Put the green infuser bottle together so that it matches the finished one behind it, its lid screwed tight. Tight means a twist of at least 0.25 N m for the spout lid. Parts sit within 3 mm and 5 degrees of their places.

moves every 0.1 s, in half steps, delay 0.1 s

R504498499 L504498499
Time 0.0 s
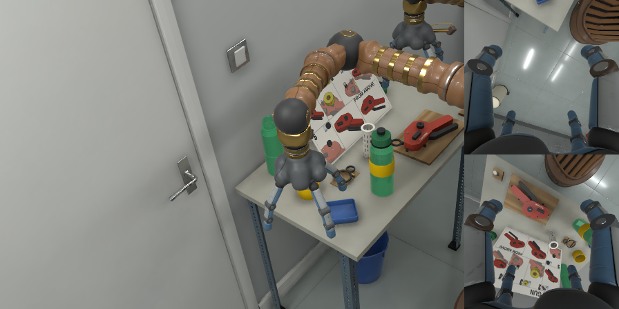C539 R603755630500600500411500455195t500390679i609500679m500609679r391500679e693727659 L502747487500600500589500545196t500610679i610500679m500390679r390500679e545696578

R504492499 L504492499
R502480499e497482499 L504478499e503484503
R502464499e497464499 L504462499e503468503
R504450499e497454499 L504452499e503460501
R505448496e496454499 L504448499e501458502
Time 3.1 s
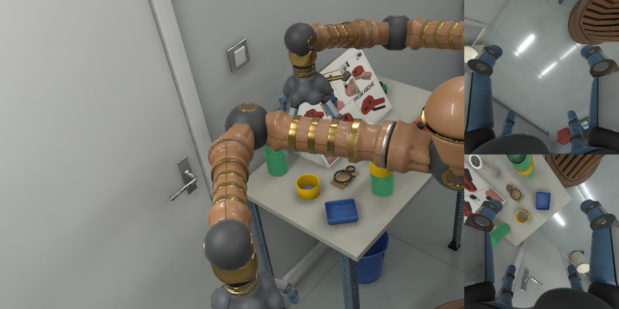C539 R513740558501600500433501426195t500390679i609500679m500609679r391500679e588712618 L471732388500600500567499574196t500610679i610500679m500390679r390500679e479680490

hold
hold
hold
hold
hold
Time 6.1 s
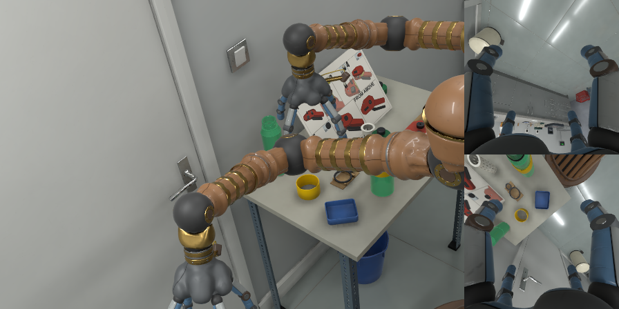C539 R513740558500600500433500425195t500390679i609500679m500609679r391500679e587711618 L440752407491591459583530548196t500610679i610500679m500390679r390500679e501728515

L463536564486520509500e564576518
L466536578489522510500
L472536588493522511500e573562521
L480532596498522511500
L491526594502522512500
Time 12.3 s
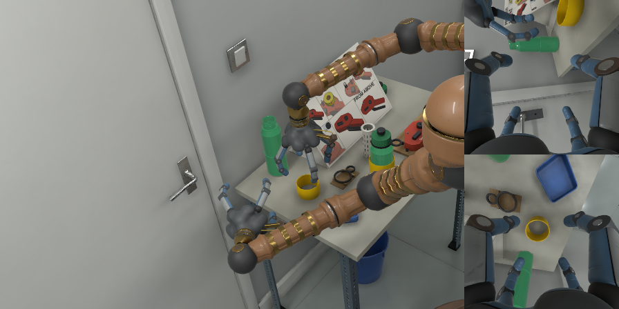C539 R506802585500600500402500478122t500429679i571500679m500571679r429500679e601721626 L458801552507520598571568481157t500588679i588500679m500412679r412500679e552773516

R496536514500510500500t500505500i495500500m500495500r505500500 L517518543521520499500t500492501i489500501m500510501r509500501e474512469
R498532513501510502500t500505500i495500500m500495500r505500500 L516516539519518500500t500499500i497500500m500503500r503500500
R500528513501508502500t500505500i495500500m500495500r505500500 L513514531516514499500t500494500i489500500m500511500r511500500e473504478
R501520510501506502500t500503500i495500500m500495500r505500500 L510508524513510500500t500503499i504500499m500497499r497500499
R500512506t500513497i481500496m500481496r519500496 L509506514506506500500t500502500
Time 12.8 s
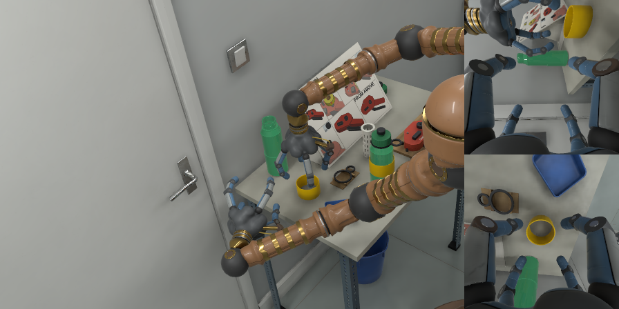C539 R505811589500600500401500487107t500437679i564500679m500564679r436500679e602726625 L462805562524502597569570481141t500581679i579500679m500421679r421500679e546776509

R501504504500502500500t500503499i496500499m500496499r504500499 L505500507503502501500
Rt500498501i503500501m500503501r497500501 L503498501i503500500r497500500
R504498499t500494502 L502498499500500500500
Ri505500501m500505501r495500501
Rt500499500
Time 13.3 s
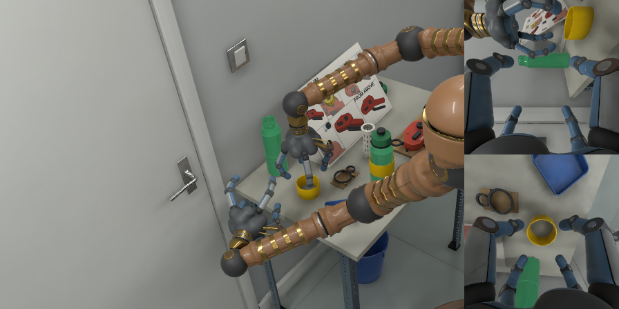C539 R505812590500600500401500488102t500439679i561500679m500561679r439500679e602727624 L463806564526500597568571482149t500585679i585500679m500416678r415500679e544776508

hold
hold
R503496497
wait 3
R504506499t500501500i499500500m500499500r501500500
R504516499t500502500i498500500m500498500r502500500
R504526499t500504499i495500499m500495499r505500499
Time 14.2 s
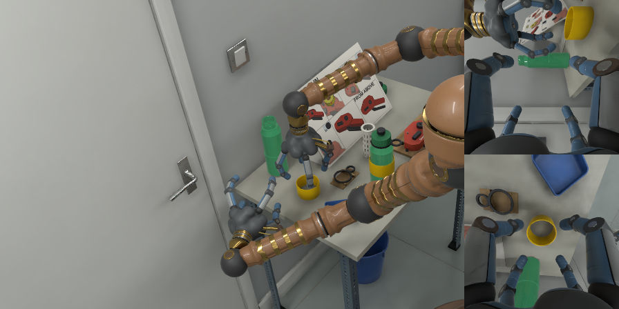C539 R505813589500600500401500488104t500438679i562500679m500562679r438500679e602728624 L463806564526500597568571482149t500585679i585500679m500416678r415500679e544776508

R504534501t500502500i498500500m500498500r502500500
R504538501t500503500i497500500m500497500r503500500
R502538499t500507499i491500499m500491499r509500499
R502532499t500501500i498500500m500498500r502500500e495512491
R503520501
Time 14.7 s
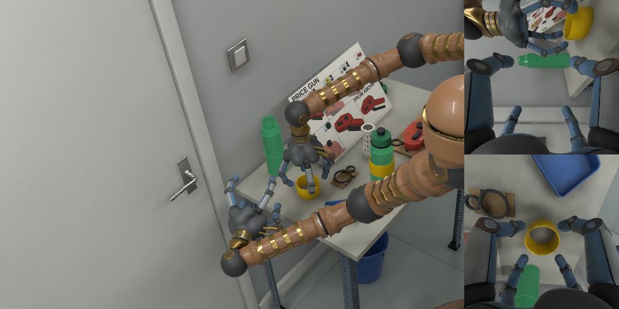C539 R505823589500600500401500488093t500444679i556500679m500557678r443500679e602733622 L463806564526500597568571482149t500585679i585500679m500416678r415500679e544776508

R502508499t500498501
hold
R502498499
Rt500503499i498500500m500498500r502500500
Rt500508499i492500500m500492500r508500500
Rt500512500i489500500m500489500r511500500
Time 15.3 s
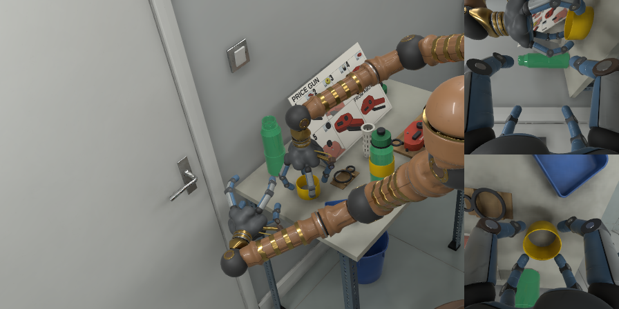C539 R505826589500600500401500488092t500444679i556500679m500556679r444500679e602733622 L463806564526500597568571482149t500585679i585500679m500416678r415500679e544776508

Rt500511500i489500500m500489500r511500500
Rt500503500i497500500m500497500r503500500
Rt500502498i494500498m500493498r506500498
Rt500508496i486500495m500485495r513500495
Rt500513495i480500493m500480493r519500493
Rt500512496
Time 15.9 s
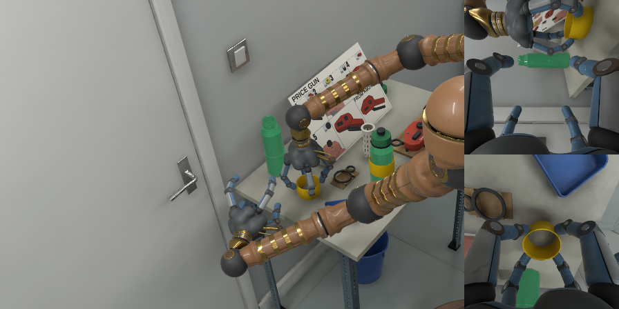C539 R505826589500600500401500488074t500453678i547500678m500547679r453500678e602733622 L463806564526500597568571482149t500585679i585500679m500416678r415500679e544776508

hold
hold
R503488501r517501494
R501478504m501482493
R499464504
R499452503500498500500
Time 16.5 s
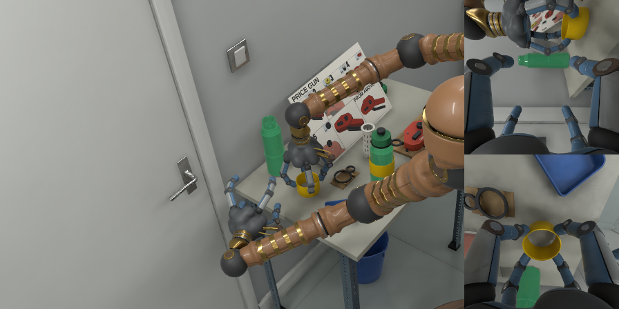C539 R505823590500600500401500488074t500453678i547500678m500547678r454500678e602733622 L463806564526500597568571482149t500585679i585500679m500416678r415500679e544776508

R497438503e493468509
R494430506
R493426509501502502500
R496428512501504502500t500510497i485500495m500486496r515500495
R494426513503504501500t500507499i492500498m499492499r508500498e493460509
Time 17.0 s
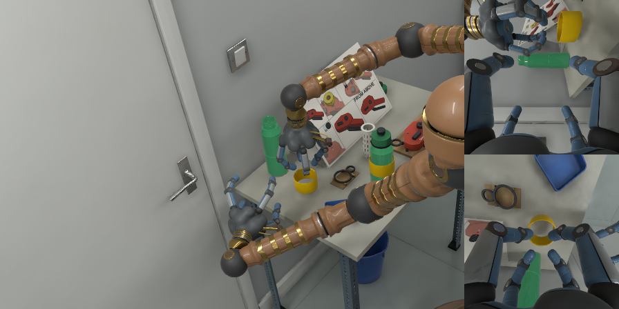C539 R503805592499600501401499489047t500464674i530500673m501531672r469500673e602725626 L463806564526500597568571482149t500585679i585500679m500416678r415500679e544776508

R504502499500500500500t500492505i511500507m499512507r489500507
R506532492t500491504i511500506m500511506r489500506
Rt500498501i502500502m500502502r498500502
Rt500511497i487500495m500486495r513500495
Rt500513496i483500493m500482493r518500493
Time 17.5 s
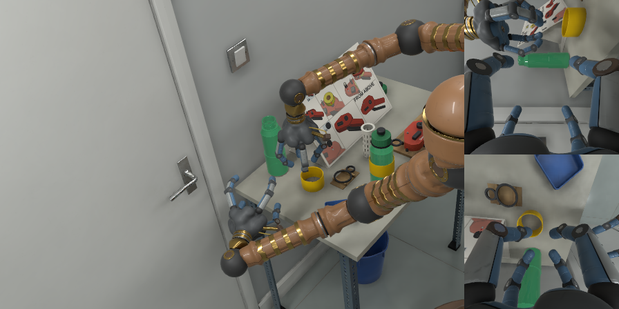C539 R503803592499600501401499489053t500462677i534500677m500534677r466500677e602723626 L463806564526500597568571482149t500585679i585500679m500416678r415500679e544776508

Rt500495502i510500503m500509503r491500503
R505502502t500484504i522500506m500522506r479500506
R506508506500502500500t500478504i528500506m500528506r472500506
R512514511t500481501i523500502m500523502r477500502
R519520517500504500500t500485500i517500500m500517500r483500500
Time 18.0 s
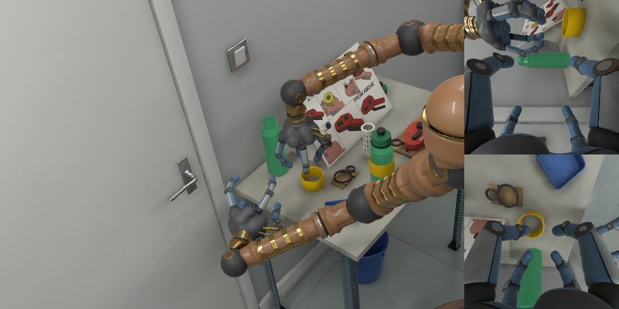C539 R504804593499600501401499490075t500452679i547500679m500547679r454500679e603723627 L463806564526500597568571482149t500585679i585500679m500416678r415500679e544776508

R521530518500506500500i510500500m500510500
R520540516499506498500
R517544513499506498500t500499500
R512544509500506500500t500501500i499500500m500499500r501500500
R508546504500504500500t500503499i496500499m500496499r504500499
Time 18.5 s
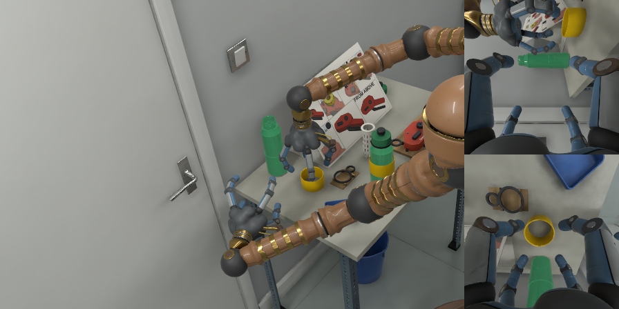C539 R508815598500600500400500495100t500440679i559500679m500559679r440500679e607729627 L463806564526500597568571482149t500585679i585500679m500416678r415500679e544776508

R504548501500502500500t500501500i499500500m500499500r500499500e496520489
R504544499t500501500i498500500m500498500r502500500
R502536499t500504499i494500499m500494499r506500499
R502528499t500499500i499500500m500499500r500500501
R502520499t500500501i501500500m500501500r499500500
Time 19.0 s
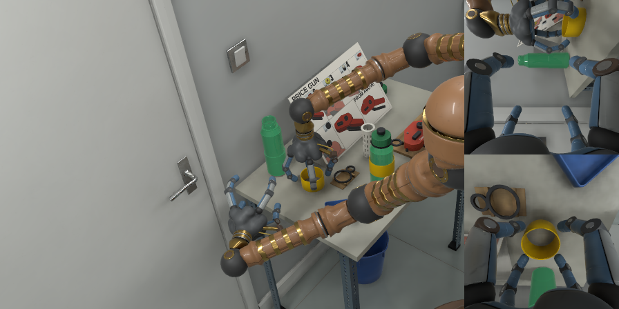C539 R509827598500600500400500497091t500444678i555500678m500555678r445500678e608735625 L463806564526500597568571482149t500585679i585500679m500416678r415500679e544776508

R503510501t500499501
Rr499500500
hold
Rt500504500i497500501m500497501r503500501
Rt500505500i496500500m500496500r504500500
Rt500505500i495500500m500495500r505500500
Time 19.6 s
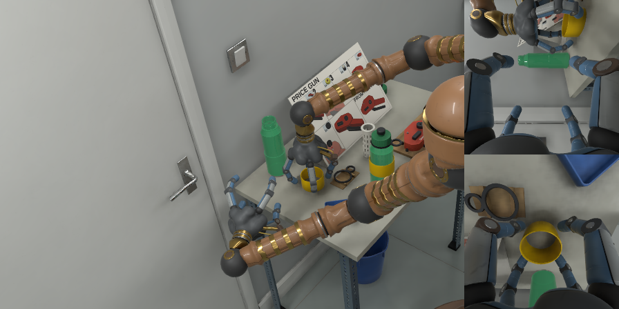C539 R509829598500600500400500496093t500443679i556500679m500556679r443500679e608736624 L463806564526500597568571482149t500585679i585500679m500416678r415500679e544776508

Rt500505500i495500500m500495500r505500500
Rt500505500i495500500m500495500r505500500
Rt500505500i495500500m500495500r505500500
Rt500505500i495500500m500495500r505500500
Rt500501500i499500500m500495500r505500500
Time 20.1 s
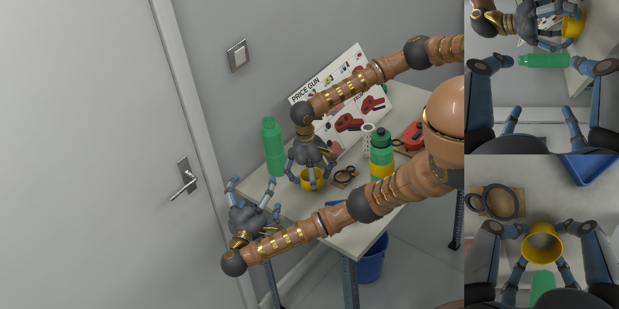C539 R509829598500600500400500497078t500451679i549500679m500549679r450500679e608736624 L463806564526500597568571482149t500585679i585500679m500416678r415500679e544776508

Rm500501500r505500500
Rt500504499i495500499m500496499r504500499
Rt500508497i489500497m500491497r507500497
Rt500509497i487500496m500488496r509500496
hold
R502496499
R502494499r510500498
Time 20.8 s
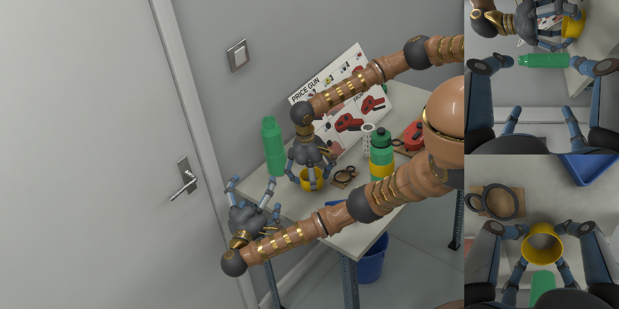C539 R509829598500600500400500497074t500453679i548500679m500547679r453500678e608736624 L463806564526500597568571482149t500585679i585500679m500416678r415500679e544776508

R502488499
R502484499
R502480499
R504476499
R503472497e495484504
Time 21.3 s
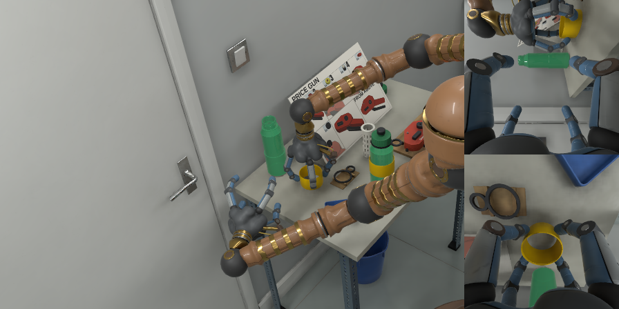C539 R509826599500600500400500497074t500453679i547500679m500547679r453500679e608735625 L463806564526500597568571482149t500585679i585500679m500416678r415500679e544776508

R501476497
R501482497
R502486499
R503488501
hold
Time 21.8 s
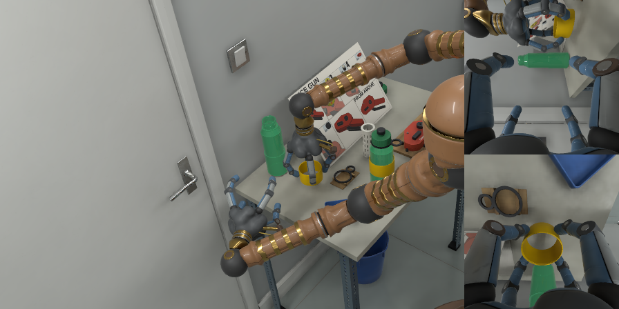C539 R509821598500600500400500497074t500453679i547500679m500547679r453500679e608732626 L463806564526500597568571482149t500585679i585500679m500416678r415500679e544776508

hold
R499492498
R497482497
R494470494500502500500
R494458494
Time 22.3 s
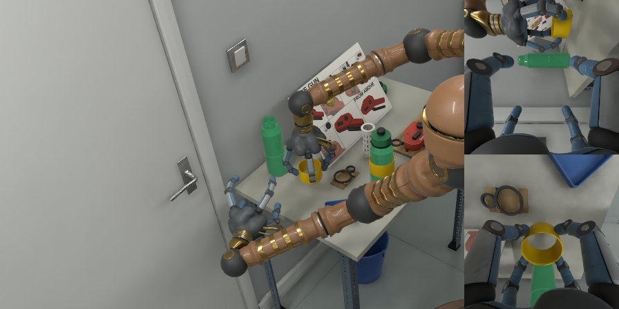C539 R509818598500600500400500497074t500453679i547500679m500547679r453500679e608731627 L463806564526500597568571482149t500585679i585500679m500416678r415500679e544776508

R491446499e484472503
R488438502
R488436502
R492440503
R492438503501500502500e491468505
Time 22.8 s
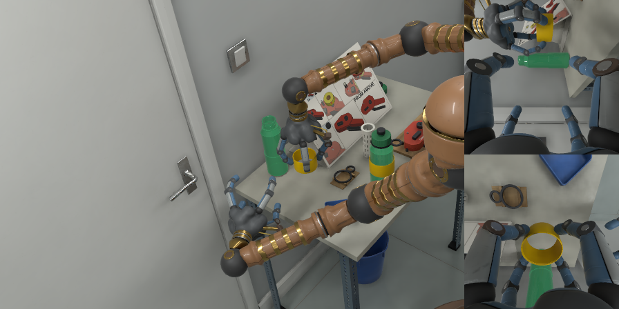C539 R505804598500600500400500497074t500453679i547500679m500547679r453500679e605725628 L463806564526500597568571482149t500585679i585500679m500416678r415500679e544776508

R495438504503502503500
R496438506i489499497m502489497r510500497
R493442505503502503500
R491440503503502503500e488468502
R489440504503502503500
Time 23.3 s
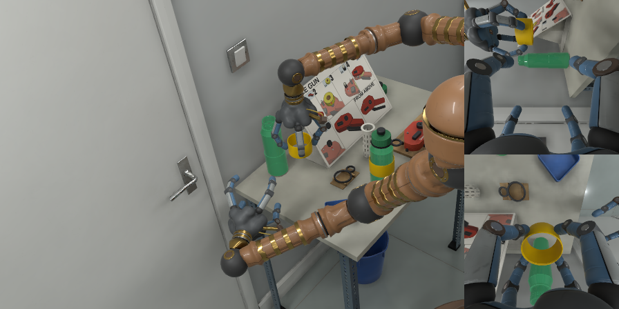C539 R503788600497600502400497499074t500453679i548500679m500547679r454500679e604716630 L463806564526500597568571482149t500585679i585500679m500416678r415500679e544776508

R487440507503502503500
R489442510503502503500
R483444517e486466496
R479448520503502501500
R474454524503500503500
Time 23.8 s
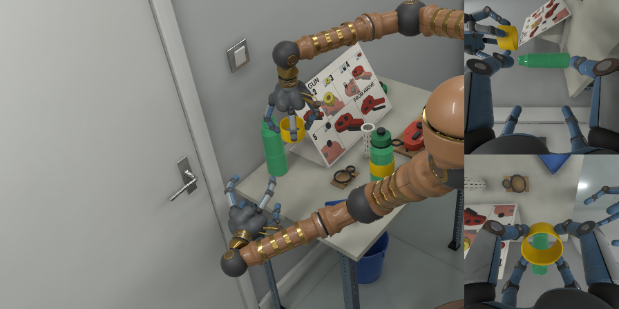C539 R499772603495600505400495500074t500453679i548500679m501547679r454500679e602707631 L463806564526500597568571482149t500585679i585500679m500416678r415500679e544776508

R472462529
R468472536501500504500
R465486540e476482485
R463498540503500501500
R463502538
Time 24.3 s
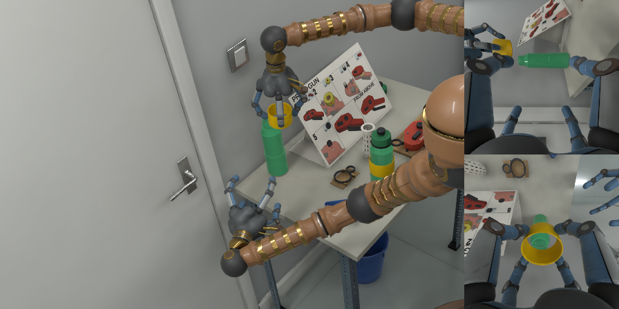C539 R490763612493600506400493500074t500453679i548500679m501547679r454500679e597701628 L463806564526500597568571482149t500585679i585500679m500416678r415500679e544776508

R467506533
R474508528m500489497
R482508521
R489504517
R497500510
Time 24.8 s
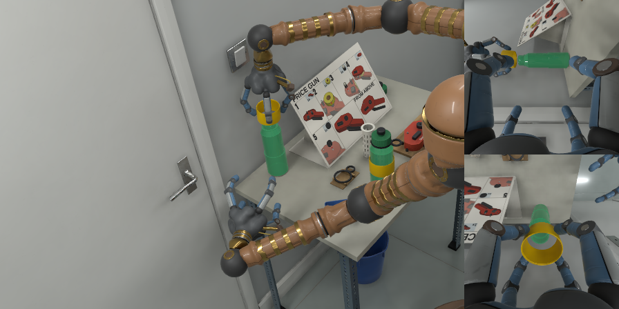C539 R481766621493600507400493500074t500453679i548500679m500547679r454500679e590700623 L463806564526500597568571482149t500585679i585500679m500416678r415500679e544776508

hold
R504498499
hold
hold
R502500499
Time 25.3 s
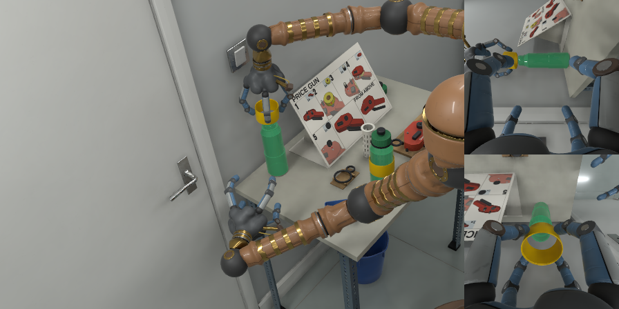C539 R480766622493599507400493500074t500453679i548500679m500547679r454500679e590700623 L463806564526500597568571482149t500585679i585500679m500416678r415500679e544776508

R503504501497500499500
R501510504497500497500
R502516506497500497500
R502520506494500496500
R503522503494500494500
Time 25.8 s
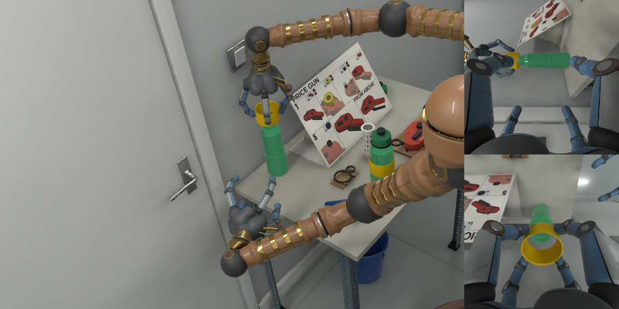C539 R480769623495600505400495500074t500453679i548500679m500547679r454500679e589701621 L463806564526500597568571482149t500585679i585500679m500416678r415500679e544776508

R503524501496500495500
R503524501
R501524504499500498500e484506484
R501524504
R500522500
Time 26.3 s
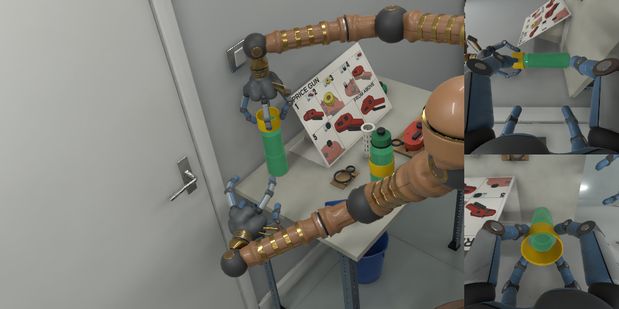C539 R480777624499600501400499500074t500453679i548500679m500547679r454500679e586704618 L463806564526500597568571482149t500585679i585500679m500416678r415500679e544776508

R501518497498500501500
R503514497i489501497r510499497
R504508499
hold
R504498499499500498500
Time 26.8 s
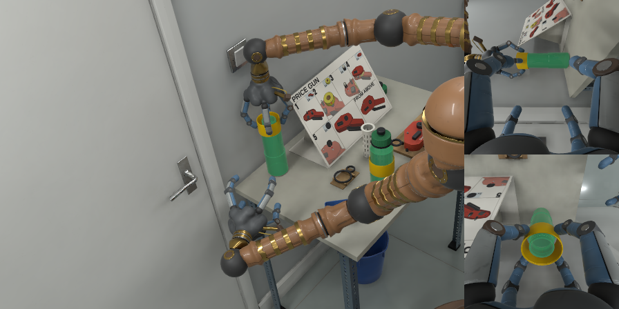C539 R479781624499600500400499500074t500453679i548500679m500547679r454500679e585707617 L463806564526500597568571482149t500585679i585500679m500416678r415500679e544777508

R504498499
hold
hold
hold
R506498500
hold
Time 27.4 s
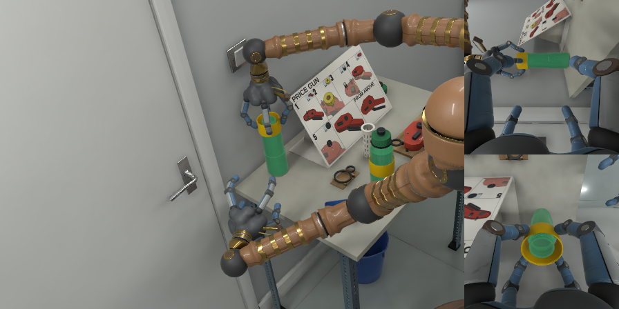C539 R479781624500600500400500500074t500453679i548500679m500547679r454500679e584707617 L463806564526500597568571482149t500585679i585500679m500416678r415500679e544777508

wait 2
R504498499
R506500498
R506504498
R506508498i488499496
R504510499
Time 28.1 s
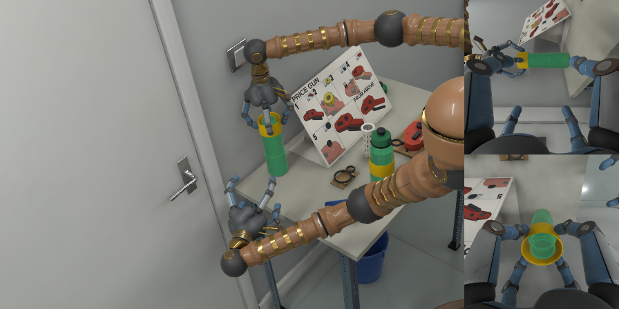C539 R480782624500600500400500500074t500453679i548500679m500547679r454500679e585707617 L463806564526500597568571482149t500585679i585500679m500416678r415500679e544777508

R504510501
R504508499
R504508499
R502508499
R502510499
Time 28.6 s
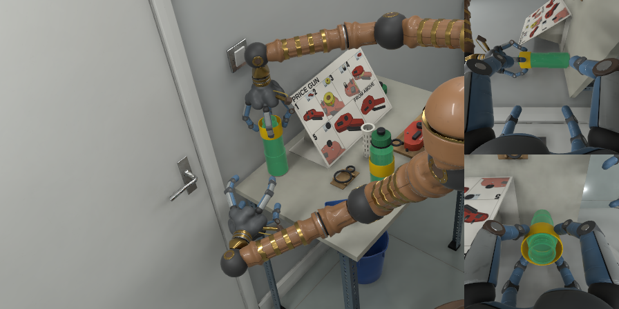C539 R480785624500600500400500500074t500453679i547500679m500547679r454500679e585709617 L463806564526500597568571482149t500585679i585500679m500416678r415500679e544777508

R503510497
R503508497
R504506499
R504508501
R504508501
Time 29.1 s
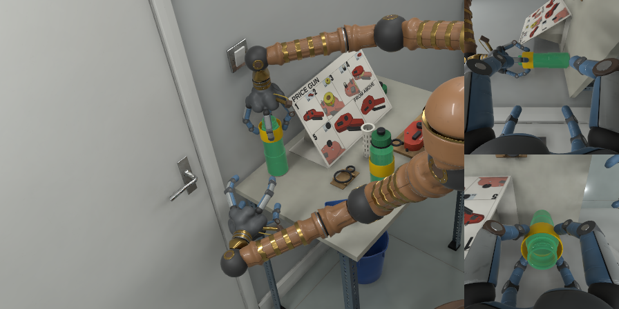C539 R480788624500600500400500500074t500453679i547500679m500547679r454500679e585710616 L463806564526500597568571482149t500585679i585500679m500416678r415500679e544777508

R504510499
R504510499
R504510499
R504508499e490498489
R504508499
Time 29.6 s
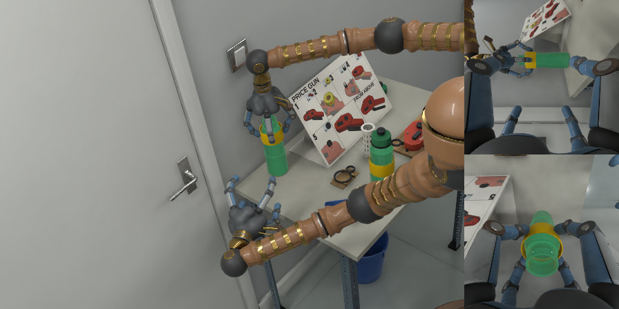C539 R480791624500600500400500500074t500453679i547500679m500547679r454500679e585712616 L463806564526500597568571482149t500585679i585500679m500416678r415500679e544777508

R504508499
R504512499
R504510499
R504510499
R504508499
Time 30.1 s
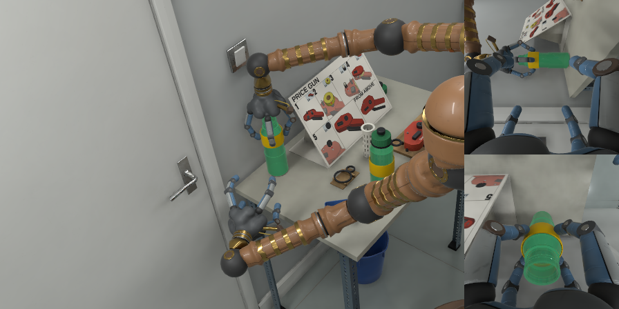C539 R480794624500600500400500500074t500453679i547500679m500547679r454500679e585713615 L463806564526500597568571482149t500585679i585500679m500416678r415500679e544776508

R504508499
R504508499
R504508499
R504508499
R504508499
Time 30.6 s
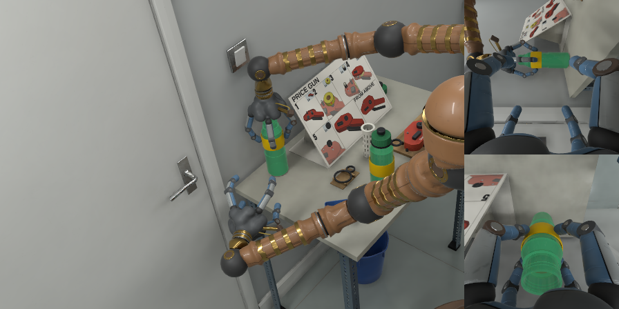C539 R480797624500600500400500500074t500453679i547500679m500547679r454500679e584715614 L463806564526500597568571482149t500585679i585500679m500416678r415500679e544776508

R504508499
R504510499
R504510499
R504508499
R504508499
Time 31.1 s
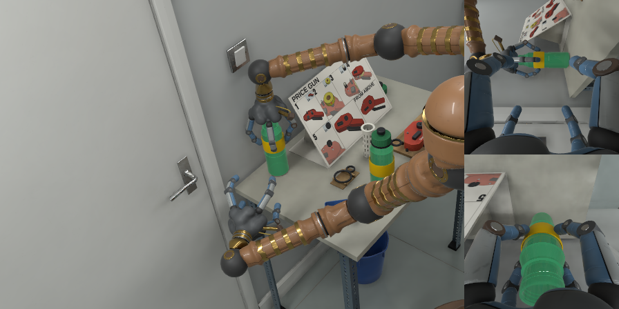C539 R480801624500600500400500500074t500453679i547500679m500547679r454500679e584716614 L463806564526500597568571482149t500585679i585500679m500416678r415500679e544776508

R504508499
R504506499
hold
hold
hold
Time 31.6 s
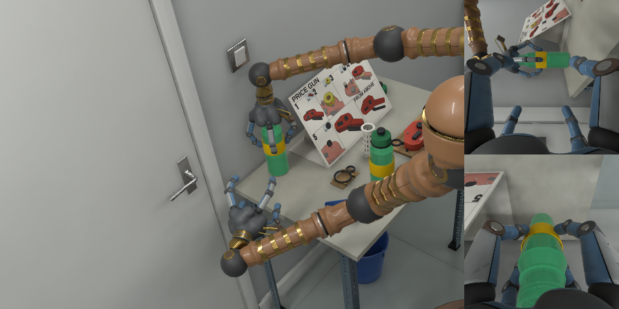C539 R480803624500600500400500500074t500453679i547500679m500547679r454500679e584717613 L463806564526500597568571482149t500585679i585500679m500416678r415500679e544776508

Rt500503499i494500498m500495498r505500498
Rt500499500i499500500m500499500r501500500
Ri501500500m500501500r499500500
Rt500499500i502500500m500502500r498500500
Rt500498500i502500500m500502500r498500500
Rt500497500i502500500m500503500r497500500
Rt500493500i506500500m500506500r493500500
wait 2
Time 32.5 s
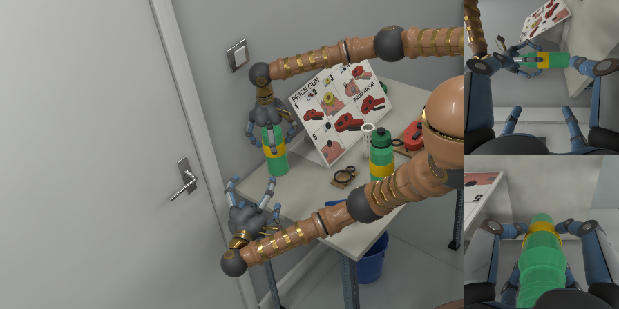C539 R480803624500600500400500500084t500448679i552500679m500552679r449500679e584717613 L463806564526500597568571482149t500585679i585500679m500416678r415500679e544776508

hold
hold
hold
R503488501
R503474501
R504454501
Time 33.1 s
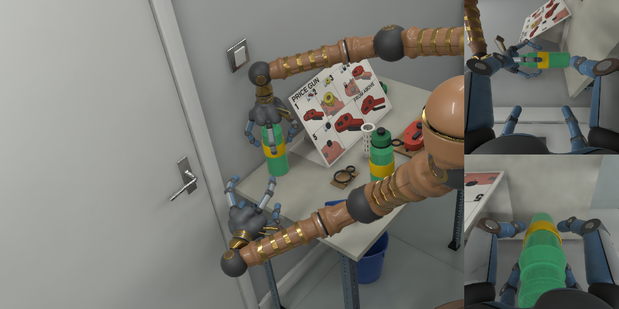C539 R480801624500600500400500500092t500444679i556500679m500556679r444500679e584717613 L463806564526500597568571482149t500585679i585500679m500416678r415500679e544776508

R506438498e496470508
R502424499
R500416500t500499500m500501500r499500500
R504414494503500503500
R513418489506500506500t500498500i502500500m500502500r498500500e519462525
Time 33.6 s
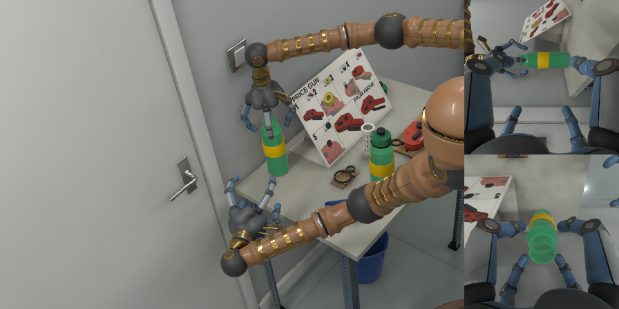C539 R480782624499600501400499500093t500444679i556500679m500556679r444500679e585709617 L463806564526500597568571482149t500585679i585500679m500416678r415500679e544777508

R524430479504490505500
R535446467500478500500t500498500i503500500m500503500r497500500
R544462457497470497500m500502500r498500500
R549474453495466493500t500498500i502500500m500502500r498500500
R546486461495464493500e515496512
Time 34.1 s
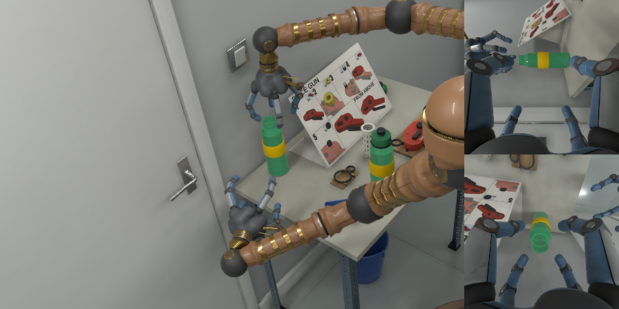C539 R488767616497600502402497483098t500441679i559500679m500559679r441500679e594702626 L463806564526500597568571482149t500585679i585500679m500416678r415500679e544776508

R537494472495464493500
R529498479497464497500
R526500483497464499500
R523500486499464498500
R519500487499464498500t500499500i501500500m500501500r499500500
